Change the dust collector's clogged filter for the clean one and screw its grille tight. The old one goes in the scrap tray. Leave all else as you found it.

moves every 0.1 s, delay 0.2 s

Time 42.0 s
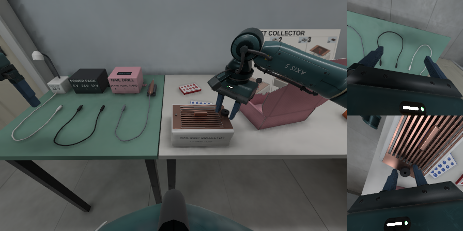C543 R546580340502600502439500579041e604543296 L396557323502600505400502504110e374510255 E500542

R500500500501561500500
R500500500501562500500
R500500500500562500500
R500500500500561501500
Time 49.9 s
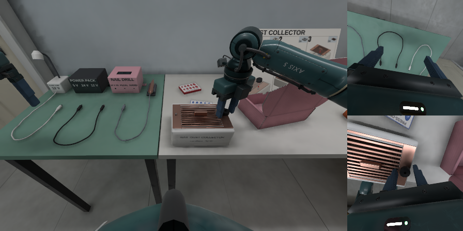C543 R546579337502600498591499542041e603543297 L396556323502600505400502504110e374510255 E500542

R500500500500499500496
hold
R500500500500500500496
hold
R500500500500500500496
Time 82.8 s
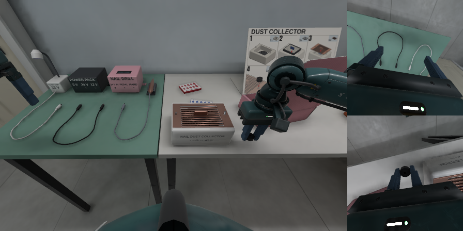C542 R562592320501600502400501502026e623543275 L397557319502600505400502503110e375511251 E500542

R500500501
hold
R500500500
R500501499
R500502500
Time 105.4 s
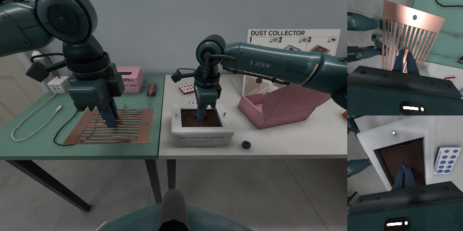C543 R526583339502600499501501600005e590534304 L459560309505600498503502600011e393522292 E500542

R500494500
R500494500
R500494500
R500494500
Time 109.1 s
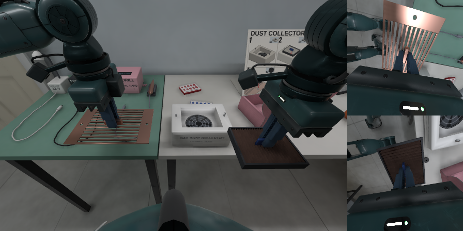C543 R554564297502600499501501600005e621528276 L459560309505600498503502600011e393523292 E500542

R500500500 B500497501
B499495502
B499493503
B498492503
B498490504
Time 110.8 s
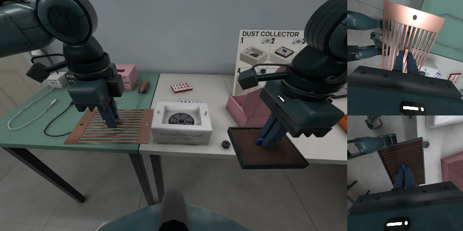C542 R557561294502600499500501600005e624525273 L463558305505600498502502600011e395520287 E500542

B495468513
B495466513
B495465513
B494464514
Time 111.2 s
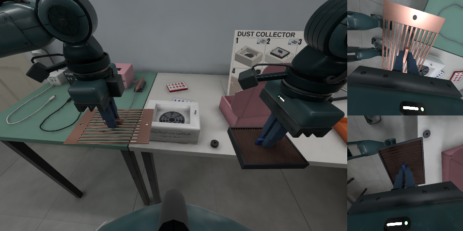C542 R554562295502600499499501600005e620527275 L459559305505600498501502600011e392521287 E500542

B494464514
B494463514
B494462515
B494461516
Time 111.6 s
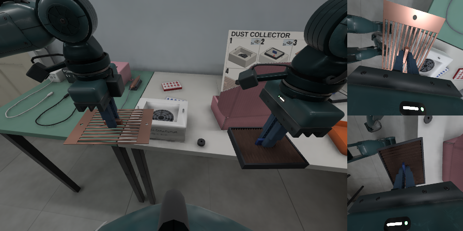C542 R554561297502600499500501600005e619525276 L459558308505600498503502600011e391520291 E500542

B494460516
B494459515
B494459515
B494459516
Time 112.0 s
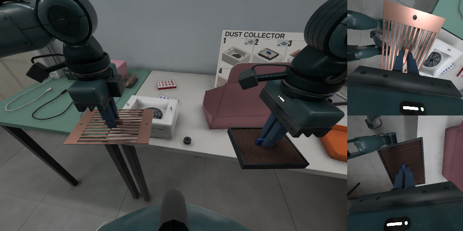C542 R554562295502600499500501600005e620526275 L460559306505600498502502600011e392521289 E500542

B494458517
B494458516
B494458516
B493458516
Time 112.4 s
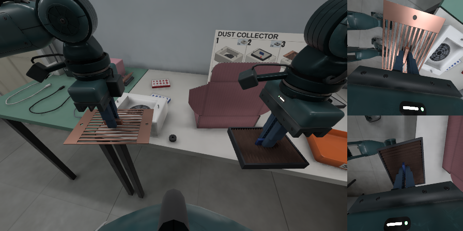C542 R554559294502600499498501600005e620524275 L460556304505600498501502600011e392518286 E500542

B493458517
B494458516
B494459516
B494459516
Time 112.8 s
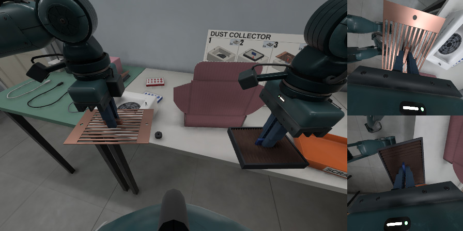C542 R555563299502600499499501600005e621527279 L461560309505600498501502600011e393522291 E500542

B494459516
B494460515
B494460515
B494461515
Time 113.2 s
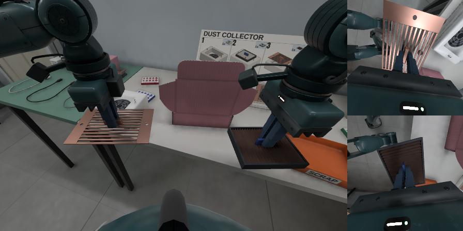C542 R556564296502600499499501600005e622528277 L461560306505600498501502600011e393523288 E500542

B494462515
B494463515
B494464515
B495465514
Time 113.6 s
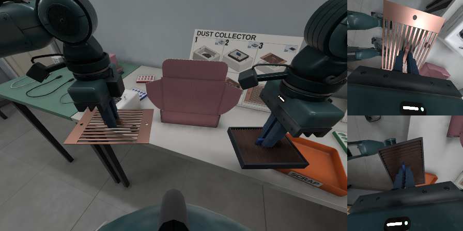C542 R554560298502600499499501600005e620524278 L460556308505600498501502600011e392519291 E500542

B495466513
B495466512
B495468512
B495469512
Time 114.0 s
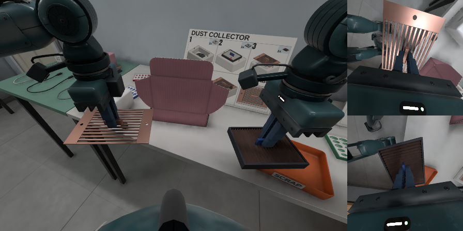C542 R554563297502600499500501600005e620527277 L459559309505600498503502600011e392521292 E500542

B495471512
B496472511
B496474510
B496476509
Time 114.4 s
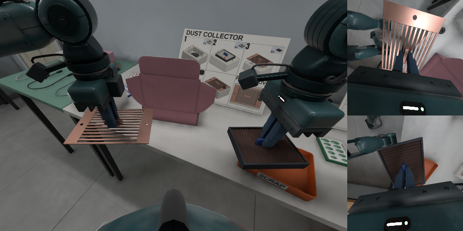C542 R558559295502600499499501600005e624523275 L463555306505600498502502600011e396518288 E500542

B496477509
B497479508
B497481508
B497482507
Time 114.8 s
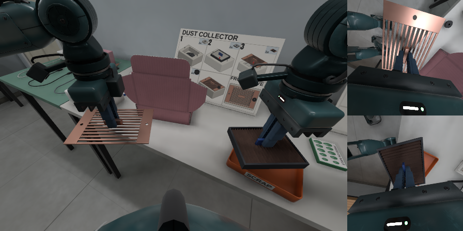C542 R553562298502600499499501600005e620526278 L459558308505600498501502600011e392521290 E500542

B497484506
B498486505
B498488505
B499490504
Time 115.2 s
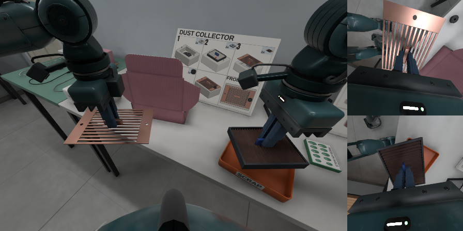C542 R555565296502600499500501600005e622529276 L460561307505600498502502600011e393524289 E500542

B499492503
B499493502
B499495502
hold
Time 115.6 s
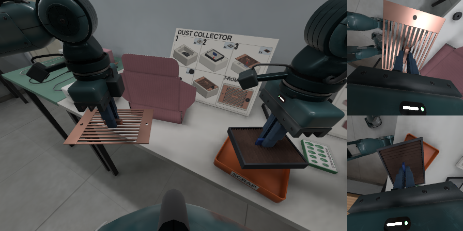C542 R556565301502600499500501600005e623529280 L461561312505600498502502600011e395524295 E500542

hold
hold
hold
R503506504500507500500
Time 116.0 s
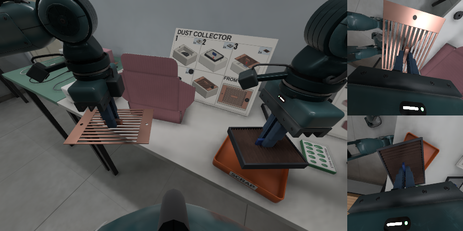C542 R555565301502600499500501600005e623529280 L461561312505600498503502600011e395524294 E500542

R506511508500514500500
R508514509500517500500
R508514508500517500500
R507514508500517500500
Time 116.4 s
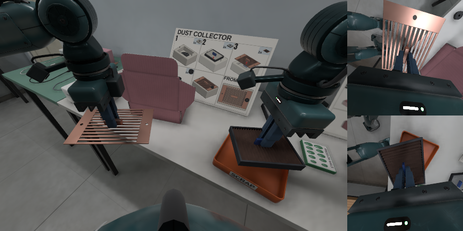C542 R557568303502600499513501599005e624530280 L461561312505600498503502600011e395524295 E500542

R507514509500517500500
R507514509500517500500
R507514509501517500500
R507514508501517500500
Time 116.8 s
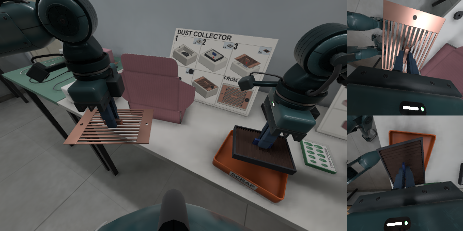C542 R560574306501600498538501593005e625533278 L461561312505600498503502600011e395524295 E500542

R507514507500516500500
R504514505500510500500
R502514502500504500500
R501514500500502500500
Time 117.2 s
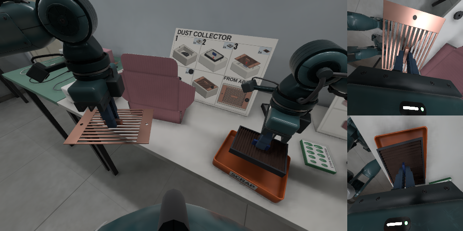C542 R563580308501600498558501581005e627536276 L461561312505600498503502600011e395524295 E500542

R501514500
R501514501500501500500
R501514501500501500500
R500513501500502500500e501501499
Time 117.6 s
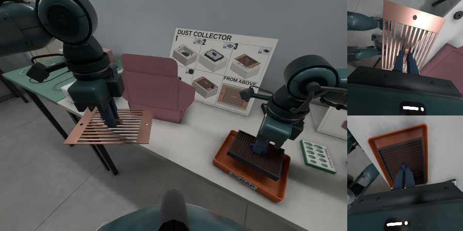C542 R563586309501600498561501579005e627538275 L461561312505600498503502600011e395524295 E500542

R500513500
R500508500
hold
hold
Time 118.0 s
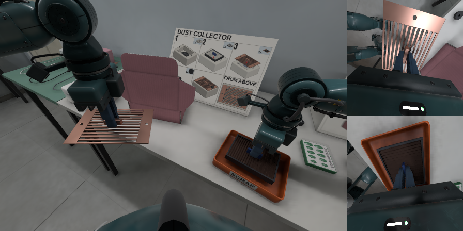C542 R563592309501600498562501578005e628539275 L461561312505600498503502600011e395524295 E500542

hold
R500500500
R500502500
R500503500
R500503500
R500502499
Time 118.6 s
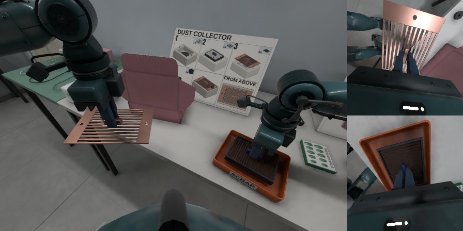C542 R563593309501600498562501578005e628540275 L461561312505600498503502600011e395524295 E500542

R500503499
R500503500
R500503501
R500503501
